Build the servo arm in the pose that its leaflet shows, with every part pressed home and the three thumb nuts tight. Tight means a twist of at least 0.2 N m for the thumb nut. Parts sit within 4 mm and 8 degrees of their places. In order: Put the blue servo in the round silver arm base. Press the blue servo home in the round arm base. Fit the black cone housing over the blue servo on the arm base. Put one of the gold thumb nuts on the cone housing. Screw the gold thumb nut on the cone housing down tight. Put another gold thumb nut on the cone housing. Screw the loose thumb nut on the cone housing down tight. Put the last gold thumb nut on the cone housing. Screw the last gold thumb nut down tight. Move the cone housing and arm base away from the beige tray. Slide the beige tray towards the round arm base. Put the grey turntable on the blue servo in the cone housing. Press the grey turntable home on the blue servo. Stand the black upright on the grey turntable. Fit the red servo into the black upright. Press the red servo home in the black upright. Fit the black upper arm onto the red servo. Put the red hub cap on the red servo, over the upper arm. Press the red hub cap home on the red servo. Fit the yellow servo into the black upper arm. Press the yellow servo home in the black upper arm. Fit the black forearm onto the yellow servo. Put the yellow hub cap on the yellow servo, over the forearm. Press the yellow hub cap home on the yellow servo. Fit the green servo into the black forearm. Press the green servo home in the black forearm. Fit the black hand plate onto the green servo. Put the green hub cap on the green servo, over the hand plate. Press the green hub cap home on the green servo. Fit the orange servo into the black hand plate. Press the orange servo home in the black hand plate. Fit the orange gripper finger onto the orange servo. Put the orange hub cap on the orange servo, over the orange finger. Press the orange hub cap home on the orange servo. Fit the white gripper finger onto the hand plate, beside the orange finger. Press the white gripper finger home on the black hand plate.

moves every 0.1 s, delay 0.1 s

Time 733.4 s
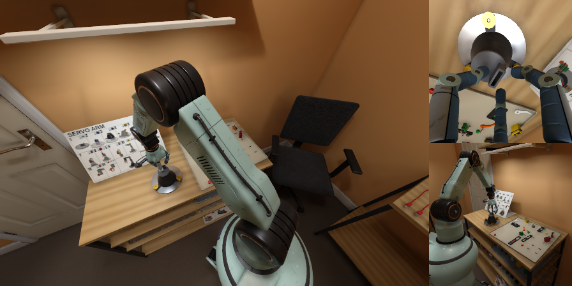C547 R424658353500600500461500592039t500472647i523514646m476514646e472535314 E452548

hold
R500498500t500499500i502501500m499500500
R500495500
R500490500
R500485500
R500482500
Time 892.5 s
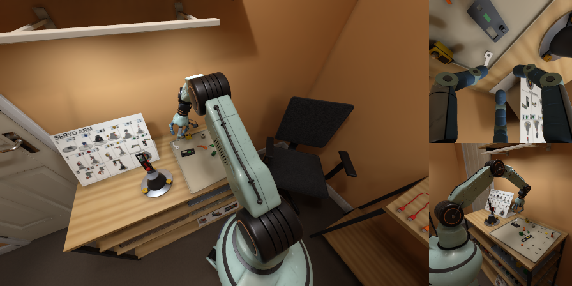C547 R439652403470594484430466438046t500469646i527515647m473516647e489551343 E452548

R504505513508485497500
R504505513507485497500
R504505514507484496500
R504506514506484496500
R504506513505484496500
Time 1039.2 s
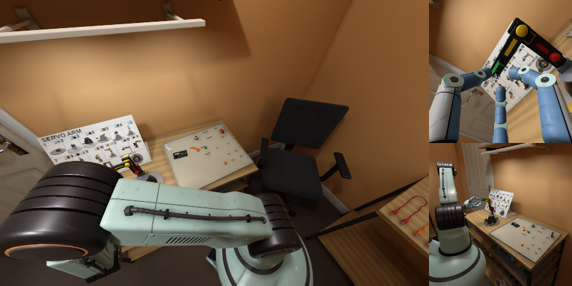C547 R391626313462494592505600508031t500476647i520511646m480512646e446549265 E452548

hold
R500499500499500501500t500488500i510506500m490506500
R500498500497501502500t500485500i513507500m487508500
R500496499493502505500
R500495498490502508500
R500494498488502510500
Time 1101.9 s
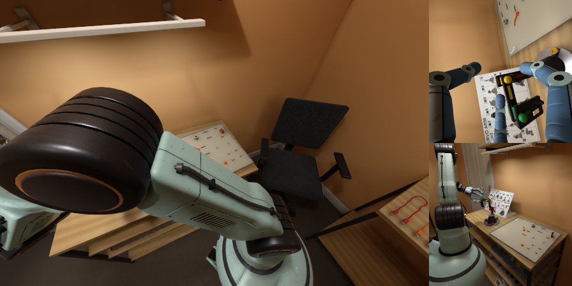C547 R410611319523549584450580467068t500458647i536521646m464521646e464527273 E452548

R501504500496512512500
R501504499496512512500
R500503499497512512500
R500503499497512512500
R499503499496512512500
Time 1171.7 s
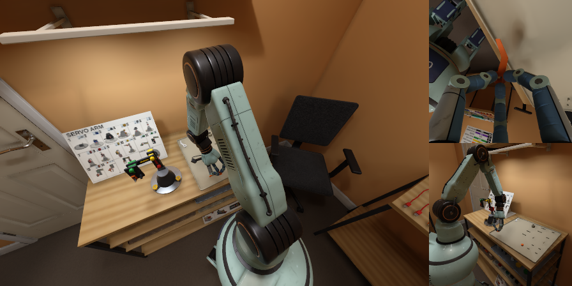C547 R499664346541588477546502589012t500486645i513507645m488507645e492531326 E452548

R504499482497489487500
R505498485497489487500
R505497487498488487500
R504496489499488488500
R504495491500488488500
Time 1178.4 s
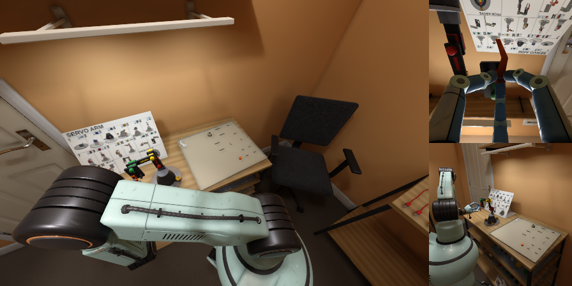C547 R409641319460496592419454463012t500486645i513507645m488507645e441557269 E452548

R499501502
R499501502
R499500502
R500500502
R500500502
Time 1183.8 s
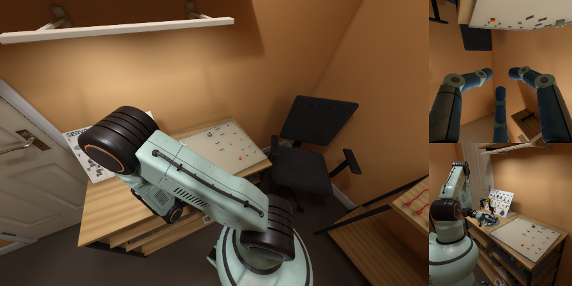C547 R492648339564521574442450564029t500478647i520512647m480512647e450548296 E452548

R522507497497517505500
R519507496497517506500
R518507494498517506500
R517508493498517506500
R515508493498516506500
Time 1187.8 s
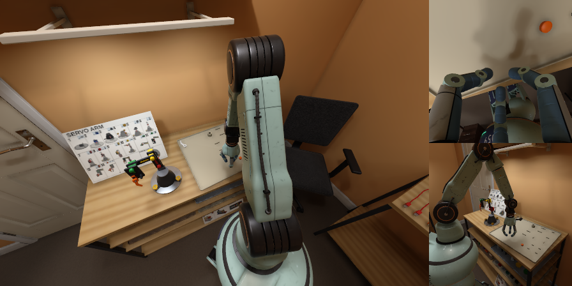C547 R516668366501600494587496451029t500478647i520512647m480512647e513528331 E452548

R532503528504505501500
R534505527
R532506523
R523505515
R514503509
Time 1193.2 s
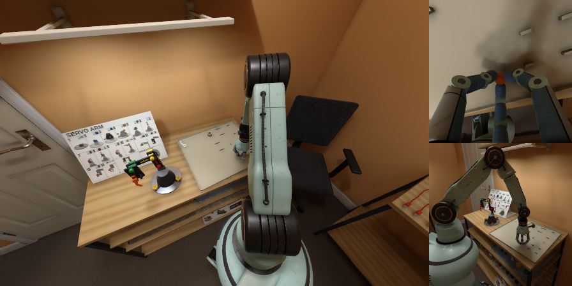C547 R534676382500600500592500461013t500486646i513507646m487508646e525538343 E452548

R482471489
R474469483
R469470478
R465471475
R463471475
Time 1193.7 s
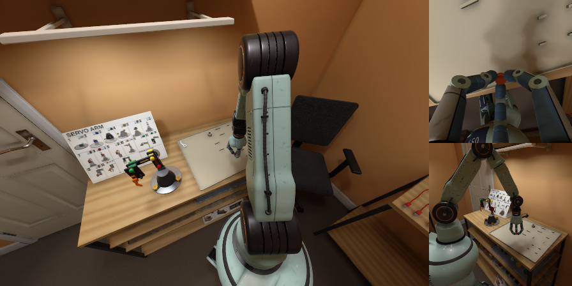C547 R521660374501600500592500462013t500486646i513507646m487508646e519526329 E452548

R465473476499499501500
R468476476499498501500
R473481478498495500500
R480489481496491499500
R487497484495488498500
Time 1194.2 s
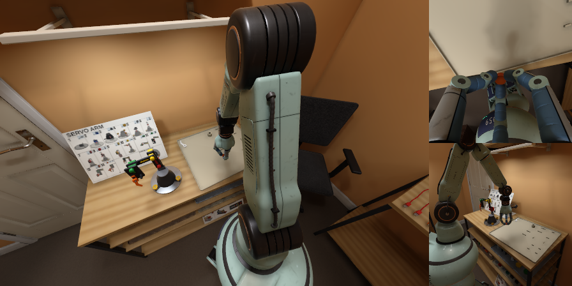C547 R505647361501600499595498467013t500486646i513507646m487508646e512515312 E452548

R493502486495486498500
R496505487494484497500
R497507487494483497500
R498506487494483498500
R499505488494483498500
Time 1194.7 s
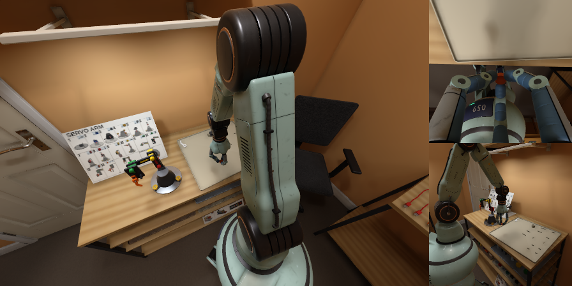C547 R501649353508599490600492496013t500486646i513507646m487508646e508516311 E452548

R499505488494484497500
R499505488494483497500i491497496m508495496
R499505488494483497500
R500504488494484498500
R500504489494484498500
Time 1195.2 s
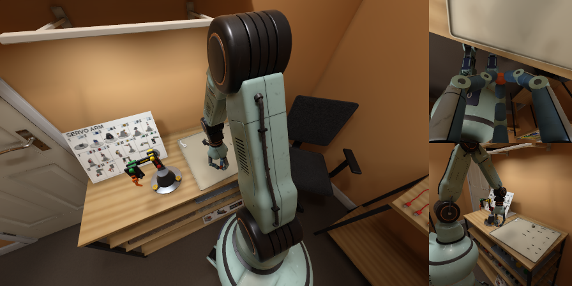C547 R501652346517597483595488529013t500486646i512508646m487507646e505517313 E452548

R501503489494484497500
R501503489494484497500
R501503490493483498500
R502503490493483498500
R502502491493484497500
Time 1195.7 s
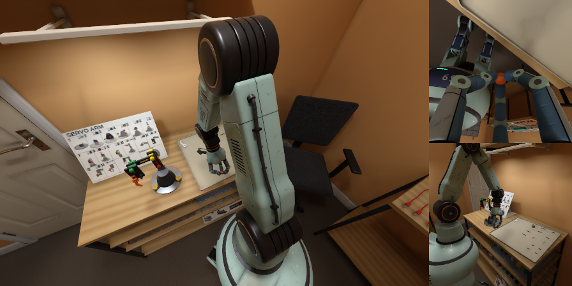C547 R502653340527594478580490559013t500486646i512508646m487507646e502519314 E452548

R501502491493484497500
R502502491493484498500
R503501492493484498500
R503501493493484497500i492495496
R503501492493484497500
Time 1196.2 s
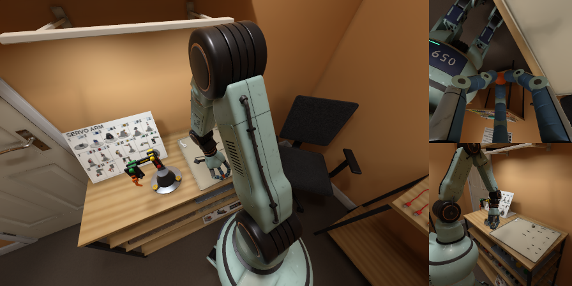C547 R504654335539589476558496581013t500486646i512508646m487507646e498520315 E452548

R502501492493484497500
R503501493493485497500
R503500494492485497500
R503500495492485497500
R503500495492484497500
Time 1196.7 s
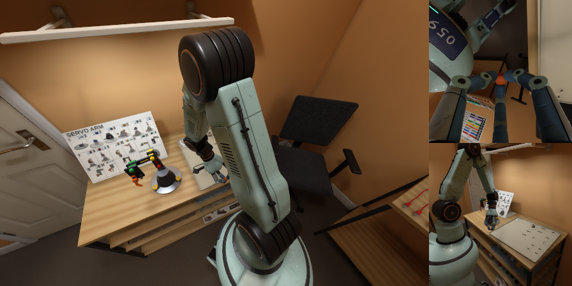C547 R506654332550584478531507595013t500486646i513507646m487507646e493522315 E452548

R503500495492485497500
R503499496492485497500
R503499496492485497500
R503499497492485497500
R503499498492485496500
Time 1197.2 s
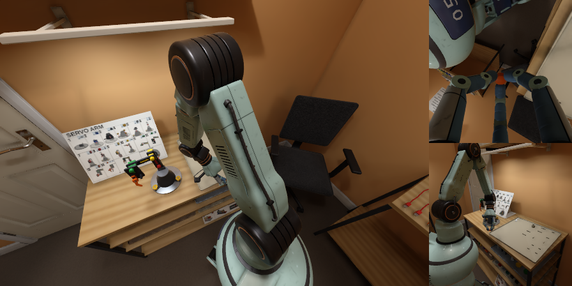C547 R508654329560577482504520598013t500486646i513507646m487507646e489524315 E452548

R502499498492484496500
R502499498491484496500
R502498498491485496500
R502498499492485496500m509496496
R502498499492485495500
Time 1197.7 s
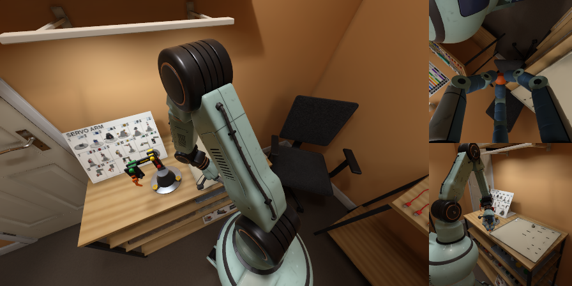C547 R509652329570570489477537590013t500486646i513507646m487507646e485526314 E452548

R502498499491486495500
R501498500491486495500
R501497501491485495500
R501497501491485495500
R501497501491486494500
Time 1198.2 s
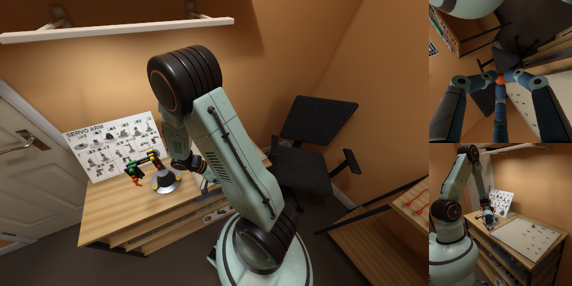C547 R511651329578563499458554573013t500486646i513507646m487508646e480528313 E452548

R500498501491486494500
R499498502492487495500
R499498501496492497500
hold
hold
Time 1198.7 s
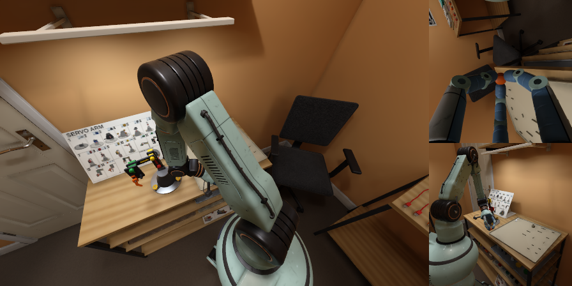C547 R511649330582556508450566556013t500486646i513507646m487508646e476530312 E452548

R499499502496495497500
R498498503492489494500
R498498503491486493500
R498497503491486493500
R497497503491486493500
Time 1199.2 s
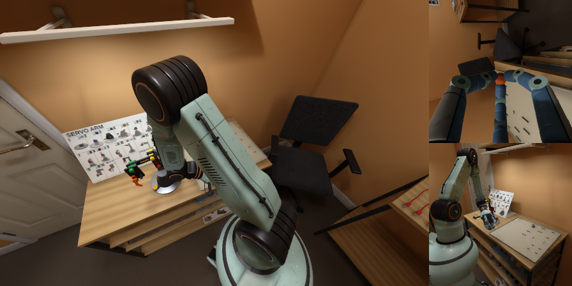C547 R510648331585551515448575540013t500486646i513507646m487508646e474532311 E452548

R497497503491486493500
R496497504491486493500
R496497504492487492500
R495497503492487492500
R494497503492487492500
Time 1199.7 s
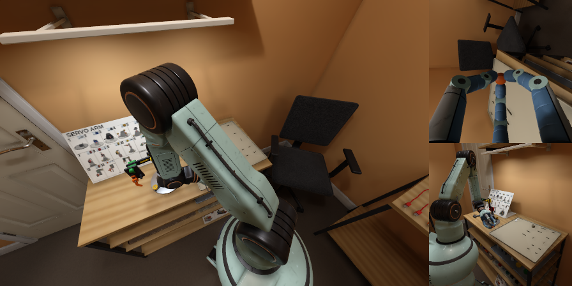C547 R508647334586543529452587513013t500486646i513507646m487508646e469534309 E452548

R494496504492487491500
R494497504492487491500
R493497504492487491500
R493497504492487491500
R492497503492487491500
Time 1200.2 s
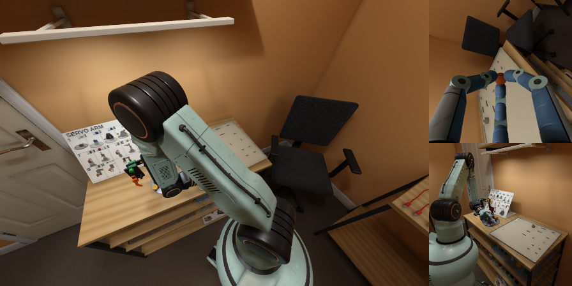C547 R504644337583535544467594488013t500486646i513507646m487508646e464536306 E452548

R491496503493487491500
R490497503493487490500
R490497503493487489500
R489497503493487489500
R489497503494488490500
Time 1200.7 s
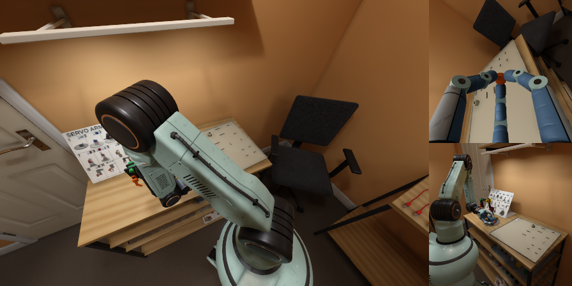C547 R499642339576527559491595469013t500486646i513507646m487508646e460539302 E452548

R489497503494488490500
R488498502494487489500
R487498501495487489500
R487497501495488488500t500505498i491496496m509495495
R487497501495488488500
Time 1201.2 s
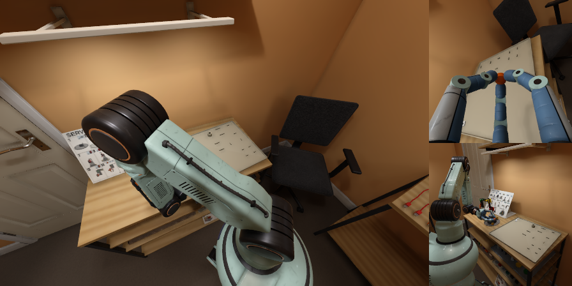C547 R492641341565520573518589459013t500486646i513507646m487508646e456541297 E452548

R486498501495488488500
R485498500495488488500
R485498499496488488500
R484498498497488488500
R483498498497488488500
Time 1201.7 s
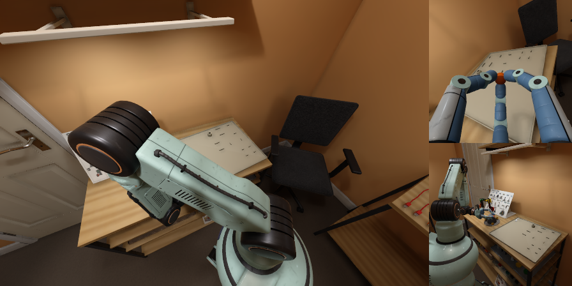C547 R483639341551514585547578459013t500486646i513507647m487508646e453543293 E452548

R483498497497488487500
R483498497497488487500
R482499496498487487500
R483499495498488487500
R482499494499488486500
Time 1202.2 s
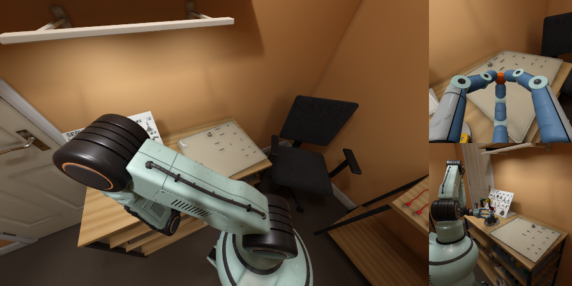C547 R473638339533508594573561469013t500486646i513507647m487508646e449546287 E452548

R482499494499488487500
R481499493500488487500
R481499492500488487500
R481499491500488487500
R481499490501488486500
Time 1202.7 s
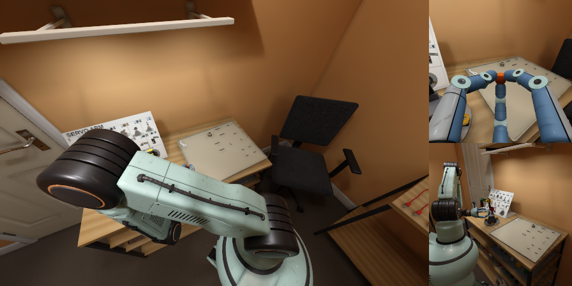C547 R462637336513504599591539486013t500486646i513507647m487508646e447549281 E452548

R482500489502488487500
R482500488502488487500
R482500487502489487500
R481500486503488487500
R481500485503488487500
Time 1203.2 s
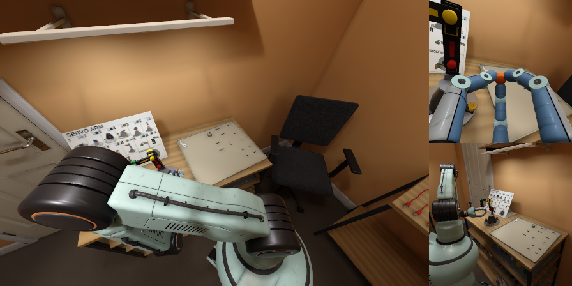C547 R451637329492500600599515508013t500486646i513507647m487508646e444551274 E452548

R482500485504488487500
R483501484504488488500
R483501483505489488500
R481501483505489489500i492496496m508495496
R478502483504490490500
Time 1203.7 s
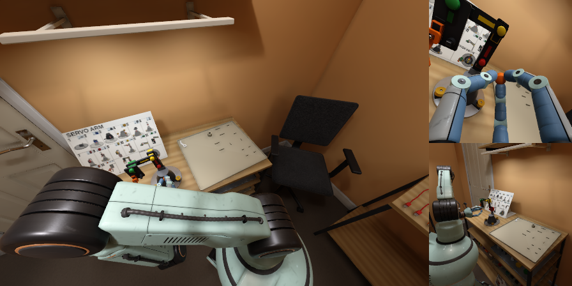C547 R441637320470497595595489530013t500486646i513507647m487508646e443554266 E452548

R471503485503492492500
R464505487502495495500
R459506491501497498500
R457506494
R466504500
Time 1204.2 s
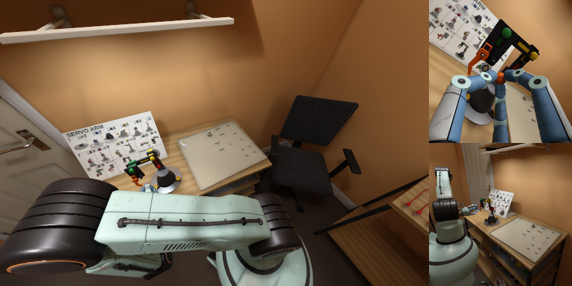C547 R422640313460496592590478538013t500486646i513507647m487507646e442555262 E452548

R474503503
R485501505
R494500506
R498500504
hold
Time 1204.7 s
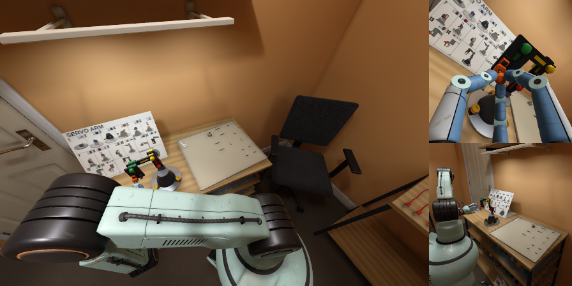C547 R412641315460496592590479538013t500486646i513507647m487507646e442557265 E452548

hold
R499500502
R497500504
R497500505501499500500
R497500505
hold
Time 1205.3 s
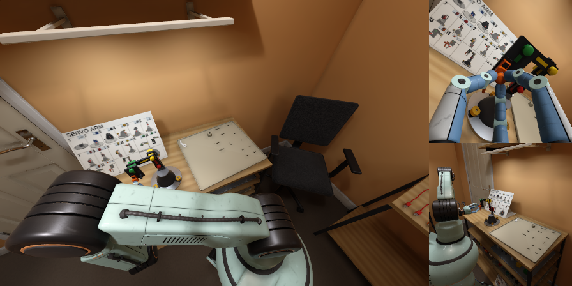C547 R411641317459496591590478539013t500486646i513507647m487507646e441557267 E452548

hold
hold
R500500500
R500499501
R500499502500501500500
hold
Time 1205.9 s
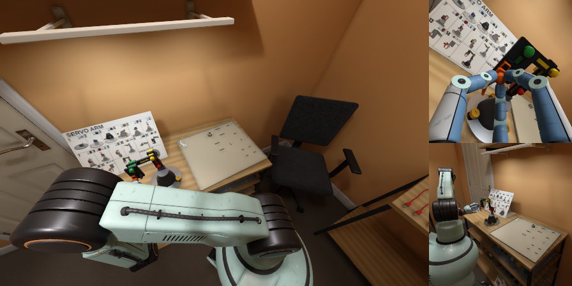C547 R410641318459496591589478539013t500486646i513507647m487507646e441557268 E452548

R499500501
R499500501
R499500502
R499501502
R500501502
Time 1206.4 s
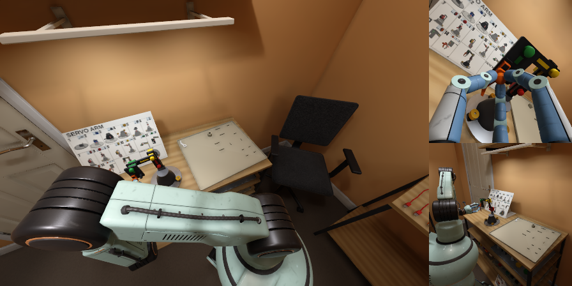C547 R410641319460496591590478538013t500486646i513507647m487507646e441557268 E452548

R500500502
R499500502
R499500502
hold
hold
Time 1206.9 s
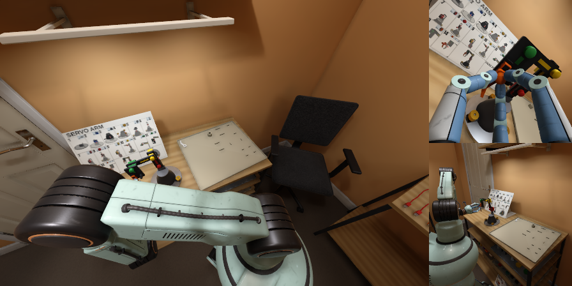C547 R410641320460496591590478539013t500486646i513507647m487507646e441557269 E452548

Rt500505498i494496497m506497497
Rt500502499i498499499m502499499
Rt500499500i501501500m499501500
Rt500497500i503502500m497501500
Rt500495500i504503500m496502500
Ri503502500
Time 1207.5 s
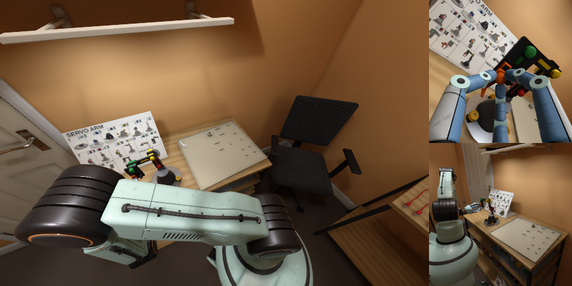C547 R410641320460496591590478539017t500484647i514508647m485508646e441557269 E452548

Rt500497500i502501500
Rm499501500
hold
R500500499
R501500497
R504500492
